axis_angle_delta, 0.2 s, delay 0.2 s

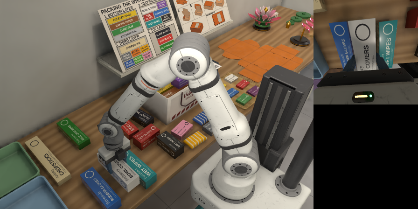R 313 -351 116, 0 0 -100, -100 3 0, 57. Base. Camera 657 221 986, -53 -54 -65, -72 70 0

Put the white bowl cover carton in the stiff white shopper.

position: -4.2 -2.2 3.0; rotation: 0.00 0.00 -1.00 8.3; gripper: 5.1
base: 0.0 0.0 0.0
